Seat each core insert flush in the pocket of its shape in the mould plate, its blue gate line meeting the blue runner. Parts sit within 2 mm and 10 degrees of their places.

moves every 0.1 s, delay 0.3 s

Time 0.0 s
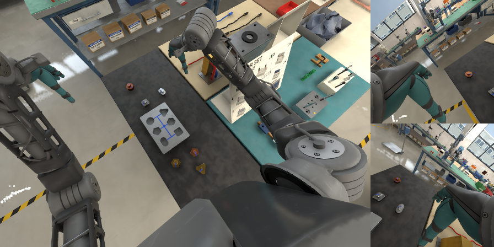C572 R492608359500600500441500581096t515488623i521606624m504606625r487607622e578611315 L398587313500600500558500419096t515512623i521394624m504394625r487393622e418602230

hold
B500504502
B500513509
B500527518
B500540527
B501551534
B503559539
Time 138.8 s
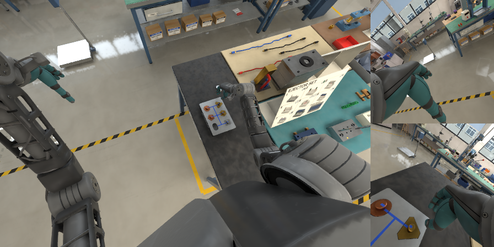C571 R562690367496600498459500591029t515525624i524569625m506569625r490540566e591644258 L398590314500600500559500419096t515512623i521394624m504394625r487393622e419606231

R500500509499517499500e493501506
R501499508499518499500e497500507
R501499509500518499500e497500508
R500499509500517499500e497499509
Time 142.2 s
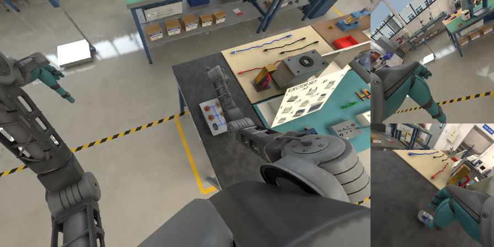C571 R565696390500600500588500547029t515525624i524569625m506569625r490540566e564638289 L398590314500600500559500419096t515512623i521394624m504394625r487393622e419606231

R499506500i500499500r500500501
R501505499t500501500i500499500m500499500r500500501
R501504499t500499500m500499500
R500504500t500503500m500498500
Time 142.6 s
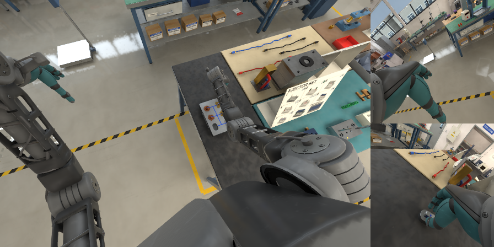C571 R564699391500600500588500547023t516529624i524568625m506566625r490540565e563638290 L398590314500600500559500419096t515512623i521394624m504394625r487393622e419606231

Rt499499500m501500500
hold
Rt500503500i500496500m500496500
hold
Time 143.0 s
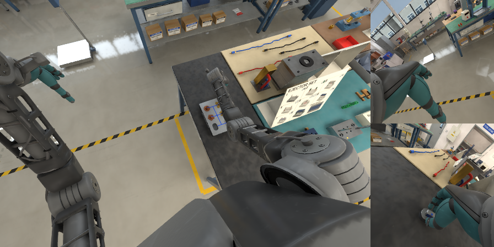C571 R565701390500600500588500547023t516528624i524567625m506566625r490540566e563638290 L398590314500600500559500419096t515512623i521394624m504394625r487393622e419606231

Ri500496500m500495500
Rt500503500i500496500m500495500
Rt500503500i500496500m500495500
Ri500496500m500495500
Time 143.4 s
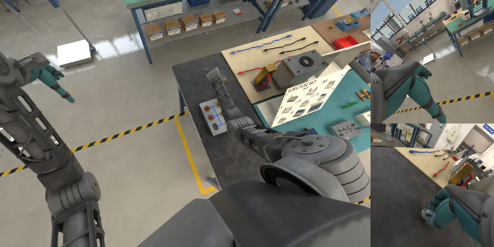C571 R564701391500600500588500547018t515531624i524564625m506563625r490540566e563638290 L398590314500600500559500419096t515512623i521394624m504394625r487393622e419606231

Rt500499500i500496500m500500499
Ri500495500m500501500
Rt500504499i500499499m500498499
Rt500510498i499499499m500495499r500500498
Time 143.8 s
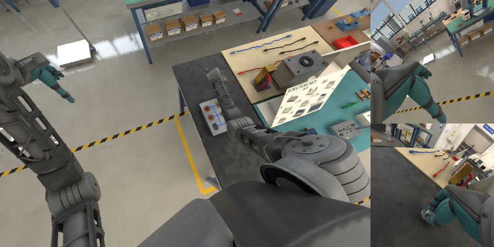C571 R565701391500600500588500547011t515533624i524559625m506558626r490540566e563638290 L398590314500600500559500419096t515512623i521394624m504394625r487393622e419606231

Rt501512497i499498499m500494498r500500497
Rt501510497i499497499r500500497
Ri499495499m499494498r500500497
Rr500500497
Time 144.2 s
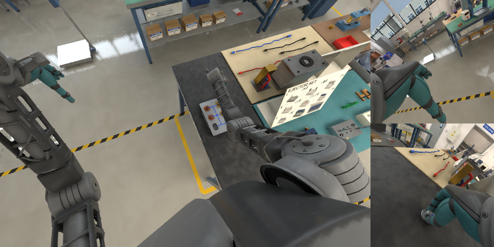C571 R564701391500600500588500547009t515534624i524559625m507558625r490540565e563638290 L398590314500600500559500419096t515512623i521394624m504394625r487393622e419606231

Rr500500497
hold
Rm500495498r500501497
hold
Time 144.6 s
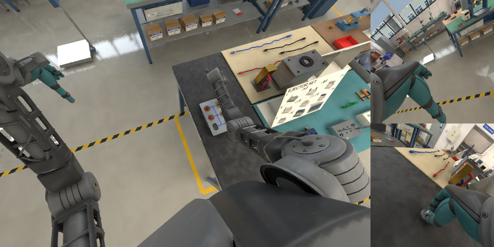C571 R564701391500600500588500547009t516534624i523558626m506557625r490540561e563638290 L398590314500600500559500419096t515512623i521394624m504394625r487393622e419606231

hold
R500498500r500501498
R499495499
R499491498500499500500
R500488497500497500500
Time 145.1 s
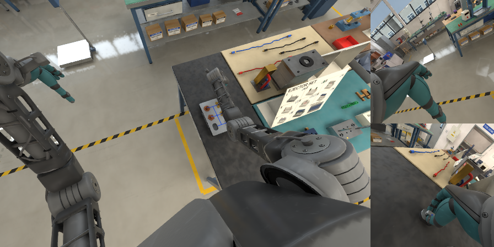C571 R565701391500600500588500547009t516534624i523558626m506557625r490541558e563638290 L398590314500600500559500419096t515512623i521394624m504394625r487393622e419606231

R501484494500494500500e513505490
R500481491500491500500e517507486
R500479488500489499500e517508483
R498479487500487500500
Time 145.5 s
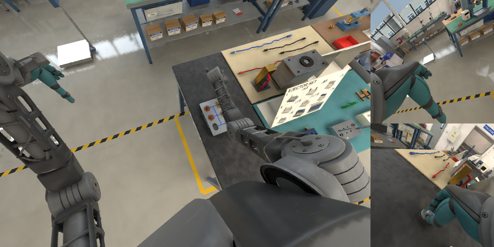C571 R564697390500600500587500549009t516534624i523558626m506557626r490542556e564639289 L398590314500600500559500419096t515512623i521394624m504394625r487393622e419606231

R498481486500486500500
R499486487500485500500
R498493487500485500500
R497497487499484500500
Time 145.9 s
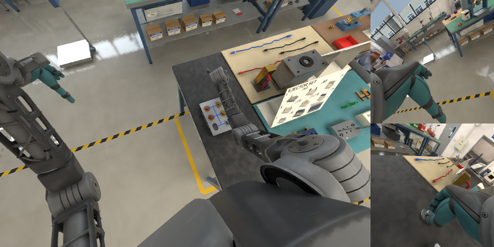C571 R564689385500600500579500562009t516534624i523558626m506557626r490542556e571642282 L398590314500600500559500419096t515512623i521394624m504394625r487393622e419606231

R497499485499484500500
R497499485500484500500
R497499484500484500500
R497499484500483500500
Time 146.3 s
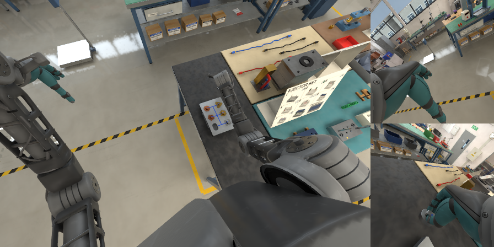C571 R563685379500600500563500578009t516534624i523558626m506557626r490542556e578644274 L398590314500600500559500419096t515512623i521394624m504394625r487393622e419606231

R497500485500483501500t500509497r500501500
R497501486500484501500
R498501486500484500500
R498500485500484500500
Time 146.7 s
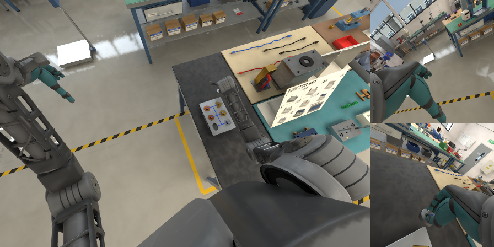C571 R562685373501600500543500590009t516534624i523558626m506557626r490542556e586644266 L398590314500600500559500419096t515512623i521394624m504394625r487393622e419606231

R498500485500484500500
R497499486500484501500e525491492
R497499486500483501500
R498499486500483500500
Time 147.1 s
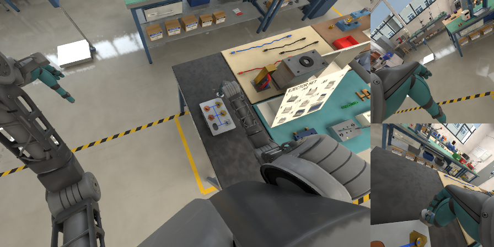C572 R558683368501600500520500598009t515534624i523558626m506557626r490543556e591641261 L395588316500600500558500419096t515512623i521394624m504394625r487393622e416604233

R498500485499484500500
R497499485499484500500
R498499485500484500500
R498500485500484501500
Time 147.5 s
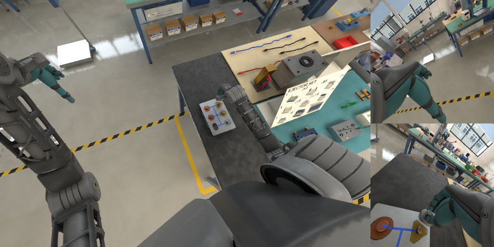C571 R560685361500600501499499600009t515534624i523558626m506557626r490543556e605639256 L398590314500600500559500419096t515512623i521394624m504394625r487393622e419606231

R497500485500484501500t499508498m499494497
R497499485500483500500
R497500485500483500500
R497500486499484500500
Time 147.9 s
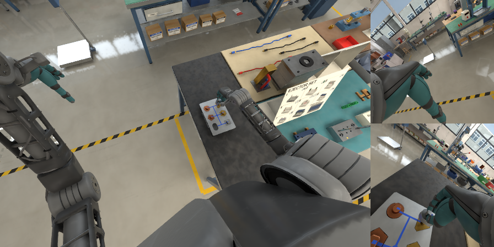C571 R558685354501600500472500596009t515534624i523558626m506557626r490543556e614634254 L398590314500600500559500419096t515512623i521394624m504394625r487393622e419606231

R497500486499484500500
R497500485500484501500
R498501484500484501500
R498501484500484500500
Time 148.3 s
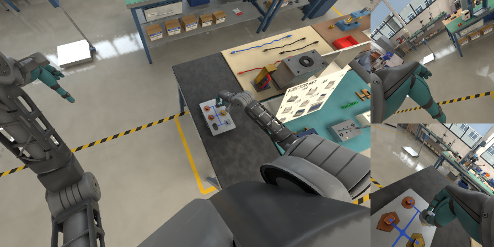C571 R557685348501600500450500587009t515533624i523558625m506557625r490543556e623627255 L398590314500600500559500419096t515512623i521394624m504394625r487393622e419606231

R498500486500483500500
R498500486500483500500
R499500485499484500500
R498500484499484500500
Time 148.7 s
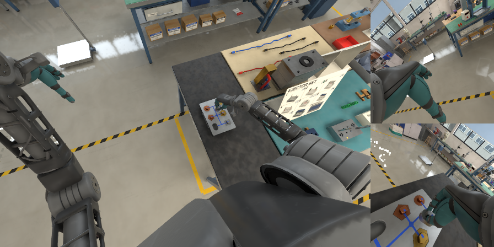C571 R556685341500600501431500572009t515533624i523558625m506557625r490543556e631618257 L398590314500600500559500419096t515512623i521394624m504394625r487393622e419606231

R497499486500484500500
R497499487500484501500
R498499486500483501500
R498500485500483500500
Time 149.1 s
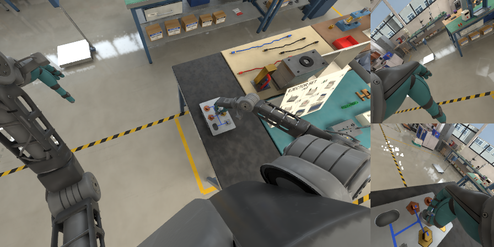C571 R555685335500600500416500554009t515533624i523558625m506557625r490543556e636609263 L398590314500600500559500419096t515512623i521394624m504394625r487393622e419606231

R498500485500484500500
R497501485499484500500
R497501485499484500500
R497500485500484500500
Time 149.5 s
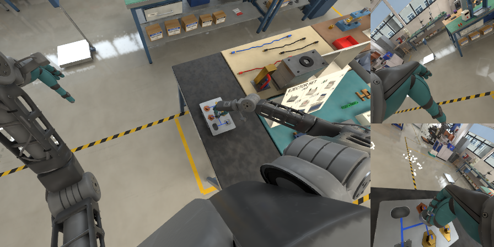C571 R554685329500600501405500532009t515533624i523558625m506557625r490543556e640602268 L398590314500600500559500419096t515512623i521394624m504394625r487393622e419606231

R497499484500483500500
R497499484500483500500
R497499485500484500500
R497501485499484500500
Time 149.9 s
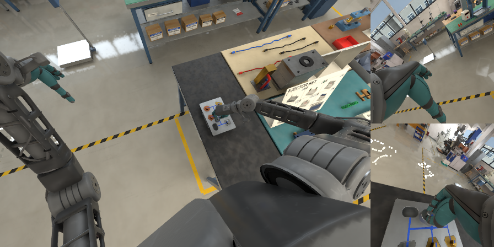C571 R553685322500600501400500509009t515533624i523558625m506557625r490543556e640598272 L398590314500600500559500419096t515512623i521394624m504394625r487393622e419606231

R497503486499485500500
R498506488500487500500
R498509492500490500500
R499510495499493499500
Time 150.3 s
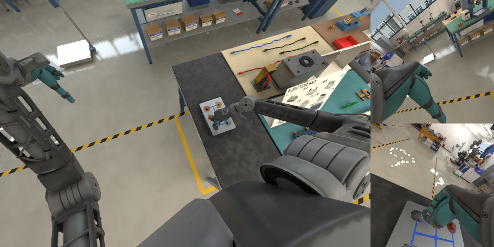C571 R552685316500600501401500487009t515533624i523558625m506557625r490543556e640597276 L398590314500600500559500419096t515512623i521394624m504394625r487393622e419606231

R499508498499496499500
R500505499500498500500
R500503499
hold
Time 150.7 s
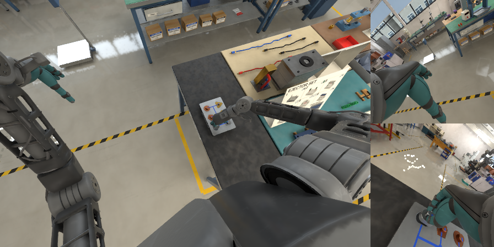C571 R551689312500600500405500469009t515533624i523558625m506557625r490543556e638598279 L398590314500600500559500419096t515512623i521394624m504394625r487393622e419606231

hold
hold
hold
hold
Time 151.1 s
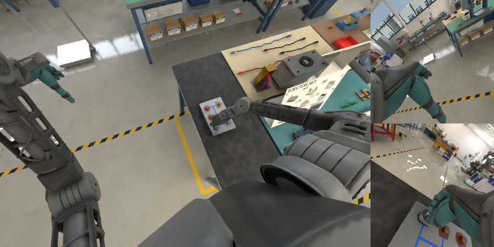C571 R551690311500600500405500467009t515533624i523558625m506557625r490543556e637599279 L398590314500600500559500419096t515512623i521394624m504394625r487393622e419606231

hold
R501500500499499501500
R501500500498498503500
R500500501498498503500
R500500500499498503500
R500500500498498503500
R501501500498498503500
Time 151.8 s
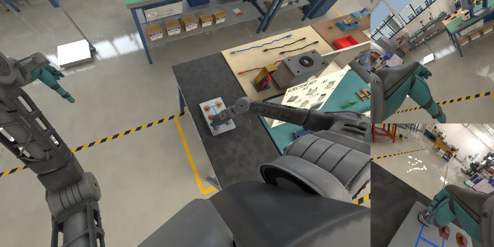C571 R551691311498600498406498466009t515533624i523558625m506557625r490543556e637600279 L398590314500600500559500419096t515512623i521394624m504394625r487393622e419606231

R500501501499499503500
R501500500
R501500499499500500500
Rt501509498i500496498m500495498
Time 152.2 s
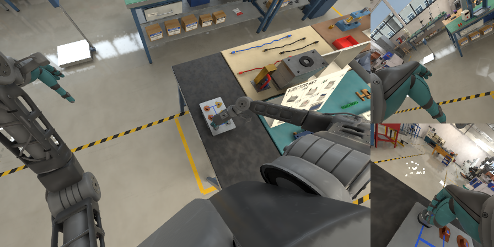C571 R551691311494600496407493464009t515533624i523558625m506557625r490543556e637602278 L398590314500600500559500419096t515512623i521394624m504394625r487393622e419606231

hold
hold
hold
R500500501500499501500
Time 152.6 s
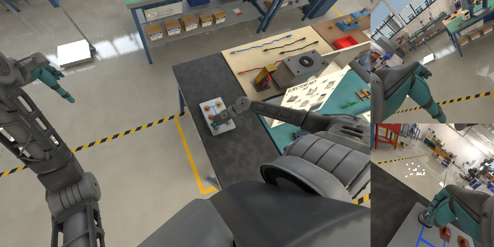C571 R551691311493600495407491464009t515533624i523557625m506557625r490543556e637602277 L398590314500600500559500419096t515512623i521394624m504394625r487393622e419606231

hold
R500501500500499500500
R501502500
R501502501
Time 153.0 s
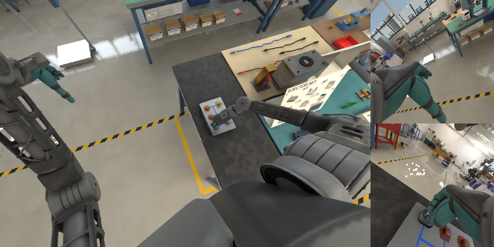C571 R551691311492600495408491463009t515533624i524557625m506557625r490543556e637602277 L398590314500600500559500419096t515512623i521394624m504394625r487393622e419606231

R500502501
R500503501
R500503500
R500503500
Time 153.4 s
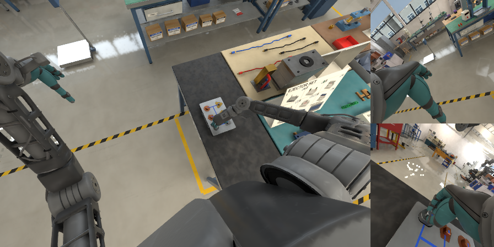C571 R551692311492600495408491462009t515533624i524557625m506557625r490543556e636603277 L398590314500600500559500419096t515512623i521394624m504394625r487393622e419606231

R500504500
R500505499
R499499499
hold
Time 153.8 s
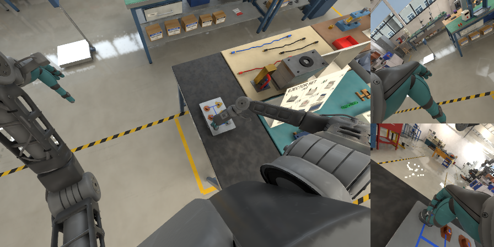C571 R551693312492600495408491462009t515533625i524557625m506556625r490543556e636604277 L398590314500600500559500419096t515512623i521394624m504394625r487393622e419606231

hold
R500500500
hold
hold
